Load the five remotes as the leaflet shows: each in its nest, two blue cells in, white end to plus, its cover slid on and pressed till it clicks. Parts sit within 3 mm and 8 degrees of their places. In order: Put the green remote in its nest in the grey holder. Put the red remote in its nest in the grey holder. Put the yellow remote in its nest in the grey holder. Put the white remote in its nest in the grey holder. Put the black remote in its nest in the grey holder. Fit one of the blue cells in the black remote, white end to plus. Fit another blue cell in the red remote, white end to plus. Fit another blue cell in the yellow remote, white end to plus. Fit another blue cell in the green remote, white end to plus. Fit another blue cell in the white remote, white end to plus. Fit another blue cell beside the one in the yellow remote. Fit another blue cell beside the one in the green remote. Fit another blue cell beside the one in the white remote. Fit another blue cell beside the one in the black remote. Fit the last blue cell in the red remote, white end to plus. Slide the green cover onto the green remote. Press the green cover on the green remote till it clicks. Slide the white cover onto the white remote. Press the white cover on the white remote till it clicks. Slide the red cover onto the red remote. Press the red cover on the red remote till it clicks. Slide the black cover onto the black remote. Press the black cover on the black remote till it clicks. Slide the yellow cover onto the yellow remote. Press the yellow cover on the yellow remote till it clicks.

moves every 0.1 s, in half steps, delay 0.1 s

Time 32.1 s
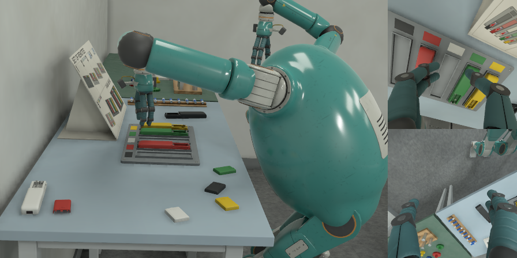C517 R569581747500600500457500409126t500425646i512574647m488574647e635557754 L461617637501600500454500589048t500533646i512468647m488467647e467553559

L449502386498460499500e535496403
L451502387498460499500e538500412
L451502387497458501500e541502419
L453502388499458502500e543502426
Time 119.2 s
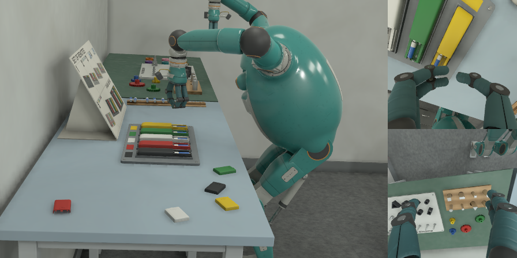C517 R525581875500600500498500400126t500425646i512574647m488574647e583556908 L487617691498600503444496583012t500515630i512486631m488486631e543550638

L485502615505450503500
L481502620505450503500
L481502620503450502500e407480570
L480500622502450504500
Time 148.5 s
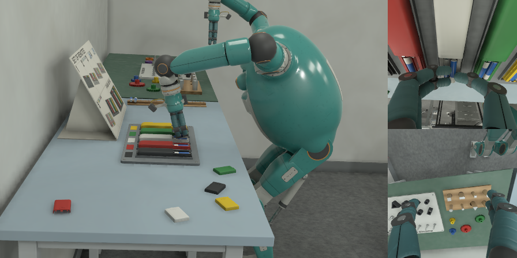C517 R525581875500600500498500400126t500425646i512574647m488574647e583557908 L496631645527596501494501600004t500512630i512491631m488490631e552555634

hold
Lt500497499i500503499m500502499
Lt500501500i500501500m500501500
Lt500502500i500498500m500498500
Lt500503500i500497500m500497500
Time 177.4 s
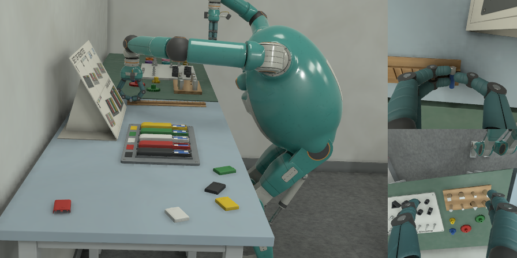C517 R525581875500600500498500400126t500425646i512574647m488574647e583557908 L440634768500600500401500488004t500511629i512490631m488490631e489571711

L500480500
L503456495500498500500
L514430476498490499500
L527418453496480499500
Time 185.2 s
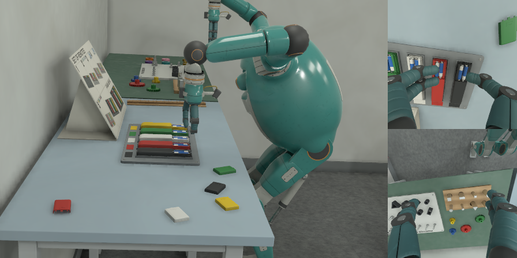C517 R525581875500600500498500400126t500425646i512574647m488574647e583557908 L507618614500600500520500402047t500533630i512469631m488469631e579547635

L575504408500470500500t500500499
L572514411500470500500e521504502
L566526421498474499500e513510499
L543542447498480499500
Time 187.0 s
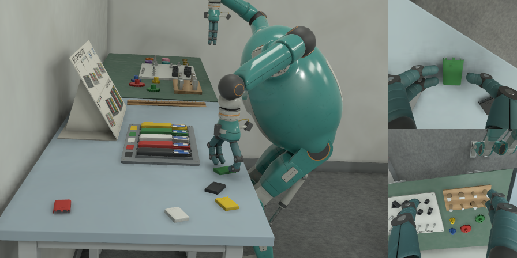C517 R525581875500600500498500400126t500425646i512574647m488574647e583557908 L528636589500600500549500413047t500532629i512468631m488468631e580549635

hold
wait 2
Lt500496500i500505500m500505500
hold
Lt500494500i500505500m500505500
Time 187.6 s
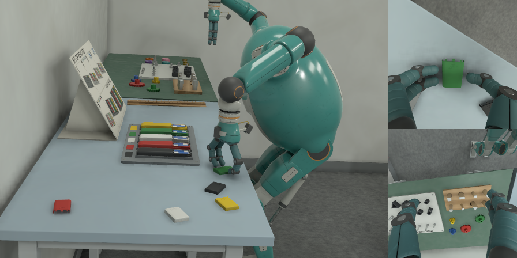C517 R525581875500600500498500400126t500425646i512574647m488574647e583557908 L528637589500600500548500413043t500531629i512471631m488471631e580549635

Lt500495500i500505500m500505500
Li500505500m500505500
Lt500497500i500505500m500505500
Lt500502500i500501500m500502500
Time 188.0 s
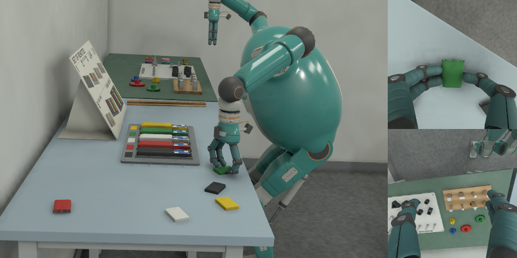C517 R525581875500600500498500400126t500425646i512574647m488574647e583557908 L528637589500600500548500413032t500526630i512477631m488477631e580549635

Lt500500499i500501499m500501499
Lt500498498i500502498m500502498
Lt500496499i500503499m500503499
Li500504499
Lt500496499m500504499
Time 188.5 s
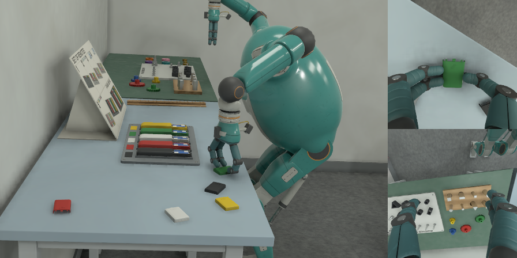C517 R525581875500600500498500400126t500425646i512574647m488574647e583557908 L528637589500600500549500413032t500526629i512477630m488478630e580549635

hold
hold
L500480500500502500500
L499454502500510500500e519496504
L494430508500540500500e525494505
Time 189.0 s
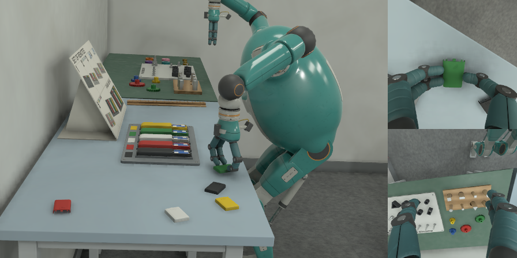C517 R525581875500600500498500400126t500425646i512574647m488574647e583557908 L528632589500600500546500411031t500526630i512478630m488478630e582549635

L488418521498570499500e526492508
L481432543497584498500e526492508
L473458561498588499500e524498507
L471482567497588501500
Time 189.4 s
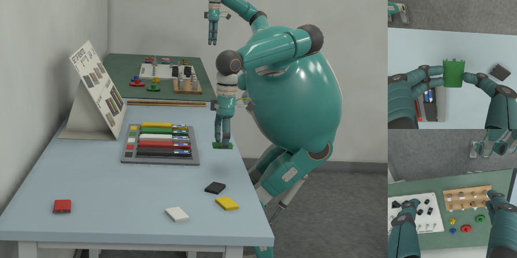C517 R525581876500600500498500400126t500425646i512574647m488574647e583557908 L525619596500600498497498400031t500526630i512478630m488478630e586547636

L474498567497588501500
L472502566500590500500
L472500563500590500500e504508498
L472500563499590502500e507512497
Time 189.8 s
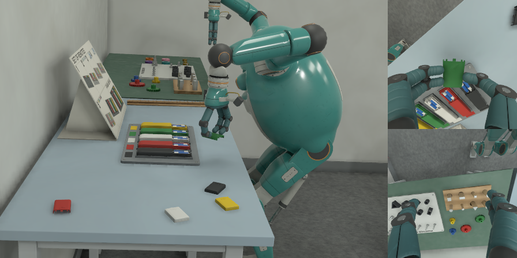C517 R525581875500600500498500400126t500425646i512574647m488574647e583557908 L517618612498600497429496430031t500526630i512478630m488478630e589548637

L474500562499588502500e502510497
L473500561501588503500e495508497
L471502560501588503500e489508495
L471502560501590503500e487508494
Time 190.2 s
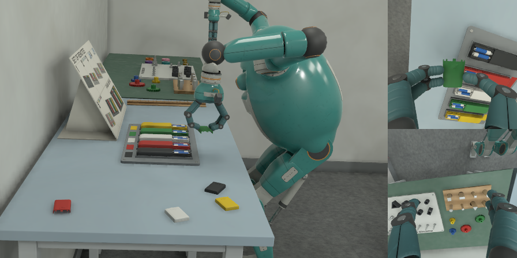C517 R525581875500600500498500400126t500425646i512574647m488574647e583557908 L512618626495600499401494488031t500526630i512478630m488478630e588550636

L474500560501590503500e483508493
L473498561502588504500e480508494
L473498561502588504500e476508493
L469500564501590503500e467506492
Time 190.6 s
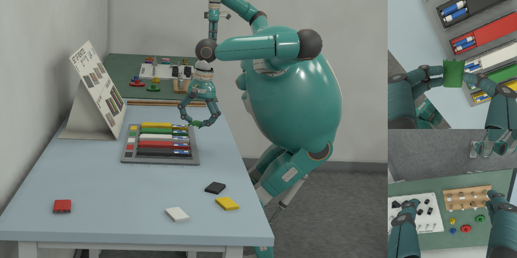C517 R525581875500600500498500400126t500425646i512574647m488574647e583557908 L506618639493600504416492553031t500526630i512478630m488478630e584551635

L467502567502588501500e455506491
L465506573503588502500e447506493
L465512573503584502500
L474530560502574501500
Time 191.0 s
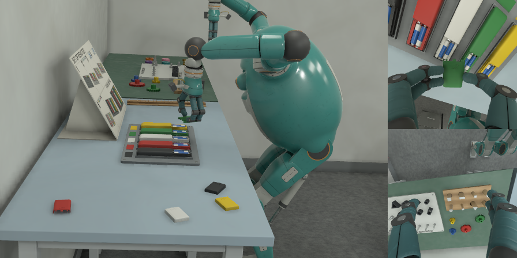C517 R525581875500600500498500400126t500425646i512574647m488574647e583557908 L499619653495600508459491591031t500526630i512478630m488478630e576552633

L484548542502558501500
L491546520502534501500
L497536505502514501500
L501518498
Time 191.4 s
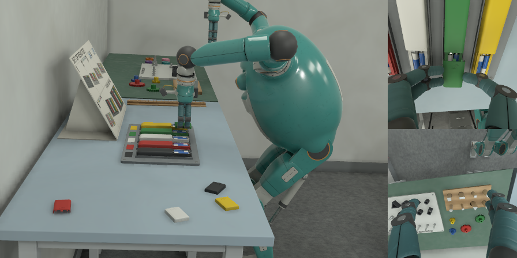C517 R525581875500600500498500400126t500425646i512574647m488574647e583557908 L496628661498599510495490599031t500526630i512478630m488478630e566553633

L501506498
hold
hold
L500506500501500498500
L500512500
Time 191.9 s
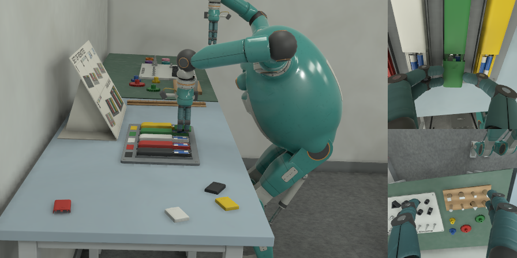C517 R525581875500600500498500400126t500425646i512574647m488574647e583557908 L496629660498599511495489599031t500526630i512478630m488478630e566553633

L498512499501500498500
L498508499
hold
hold
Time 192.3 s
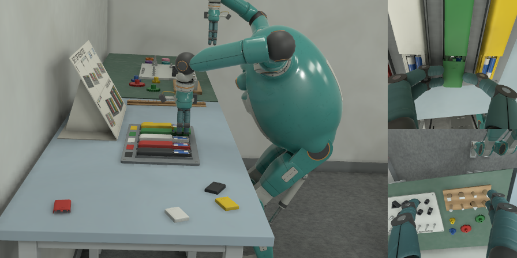C517 R525581875500600500498500400126t500425646i512574647m488574647e583557908 L496631660499599511494489599031t500526630i512478630m488478630e565553633

hold
L501500503t500495497i500503499m500503499
hold
L499500504
L498500503498500499500
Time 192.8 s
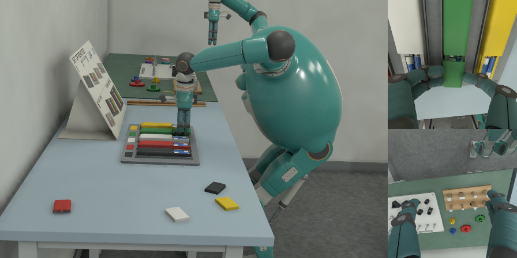C517 R525581875500600500498500400126t500425646i512574647m488574647e583557908 L496631661499599511494489599031t500526629i512478631m488478631e565553633

L498500503496500499500
L499502502493500500500
L501504503490500500500
L501504503490500500500
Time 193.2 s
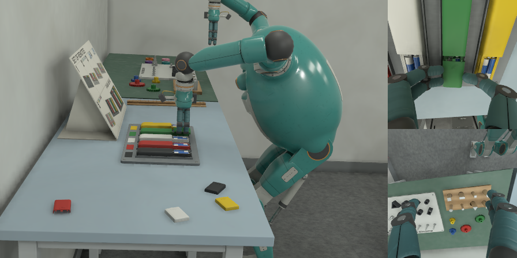C517 R525581875500600500498500400126t500425646i512574647m488574647e583557908 L496632661499600506494494600031t500526629i512477631m488477631e564553633

hold
L500502500498500499500
hold
L500500500
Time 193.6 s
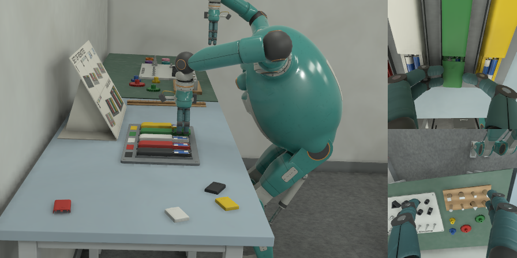C517 R525581875500600500498500400126t500425646i512574647m488574647e583557908 L496632661500600504494496600032t500526629i512477631m488477631e563553633

Lt500497499i500503499m500503499
Lt500499500i500501500m500501500
Lt500501500i500499500m500499500
Lt500502500i500497500m500498500
Lt500504500i500496500m500496500
Lt500507500i500492500m500492500
Lt500505500
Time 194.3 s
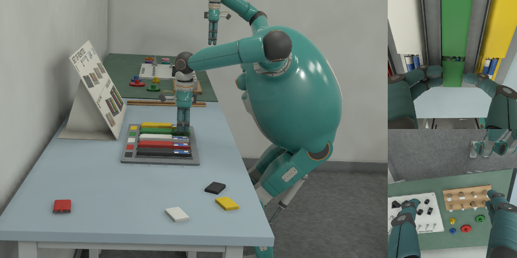C517 R525581875500600500498500400126t500425646i512574647m488574647e583557908 L496632661500600504494496600036t500528629i512475631m488476631e563553633

hold
hold
hold
L519500501
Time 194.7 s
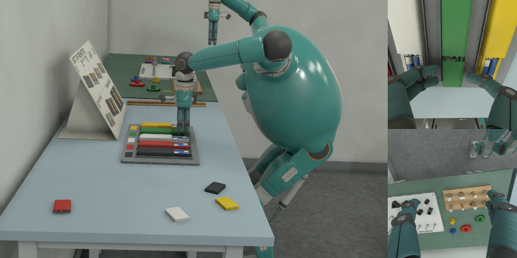C517 R525581875500600500498500400126t500425646i512574647m488574647e583557908 L496632661500600504494496600047t500533629i512469631m488469631e563553633

L539498503498500499500
L553498504497500501500
L555500508497500501500e548498501
L542504524497500501500e529504500
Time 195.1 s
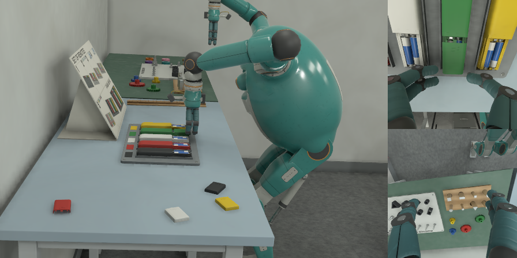C517 R525581875500600500498500400126t500425646i512574647m488574647e583557908 L506632662500600502494498600047t500533629i512469631m488469631e572552633

L525510539496500499500
L504510537
L490506525
L487502513
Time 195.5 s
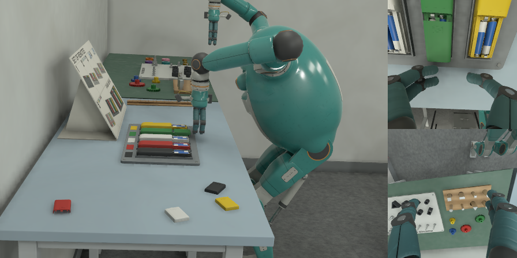C517 R525581876500600500498500400126t500425646i512574647m488574647e583557908 L508634669500600500494500600047t500533629i512469631m488469631e569552633

L488500504
L493500500
L496502499
L496500495
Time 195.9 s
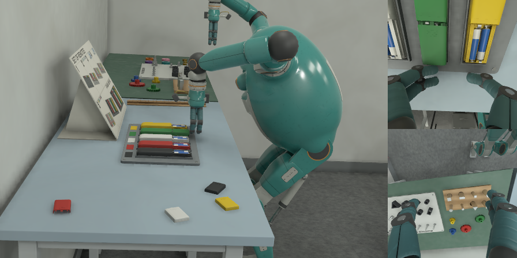C517 R525581875500600500498500400126t500425646i512574647m488574647e583557908 L506634670500600500494500600047t500533629i512469631m488469631e567553633

L498500489
L499500487
L500500490
L498500499
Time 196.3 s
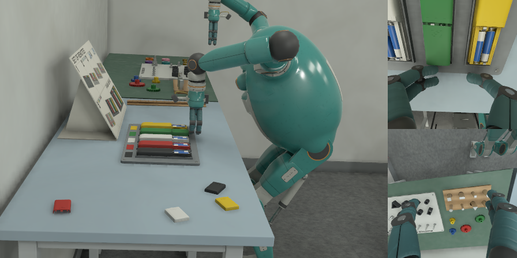C517 R525581875500600500498500400126t500425646i512574647m488574647e583557908 L506634667500600500494500600047t500533629i512469631m488469631e568552633

L499500509
L497500515
L499500516
L497500515
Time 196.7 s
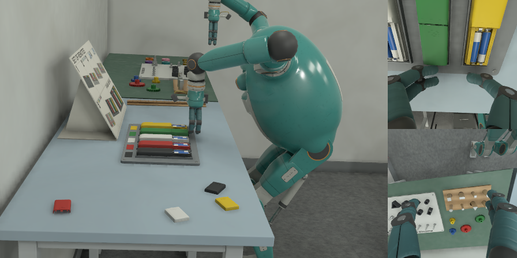C517 R525581875500600500498500400126t500425646i512574647m488574647e583557908 L505634670500600500494500600047t500533629i512469631m488469631e566553633

L497500512
L496500502
L497500493
hold
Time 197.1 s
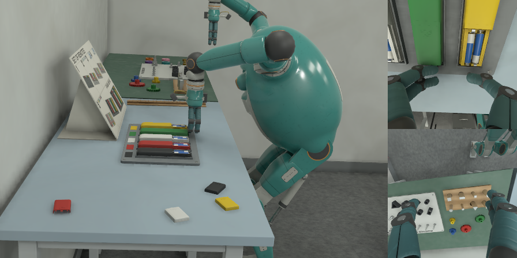C517 R525581875500600500498500400126t500425646i512574647m488574647e583557908 L505634671500600500494500600047t500533629i512469631m488469631e565553633

hold
hold
L505498496
L510494492
L509484494504500501500
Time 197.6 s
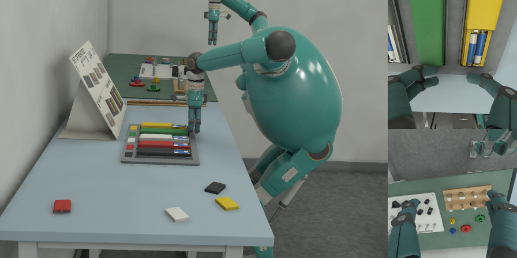C517 R525581875500600500498500400126t500425646i512574647m488574647e583557908 L505633670500600500494500600047t500533629i512469631m488469631e567552633

L501476498509500501500
L478478500513500499500
L458486498517500500500
L449492497519500501500
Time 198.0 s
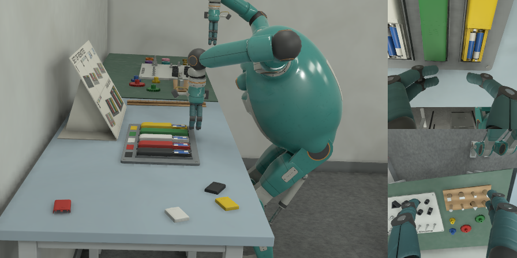C517 R525581876500600500498500400126t500425646i512574647m488574647e583557908 L503629670500600507494493600047t500533629i512469631m488469631e567552633

L451498498516500501500
L464506500511500502500
L480512501504500501500
L492512502
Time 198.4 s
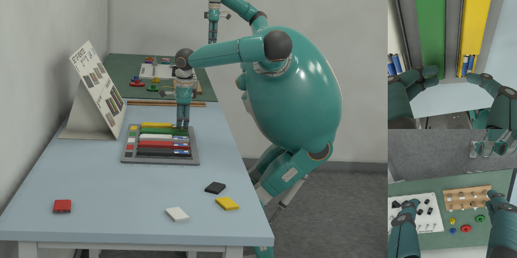C517 R525581875500600500498500400126t500425646i512574647m488574647e583557908 L494629669499598518494482598047t500533629i512469631m488469631e562553633

L497512501
L500514500
L500518500
hold
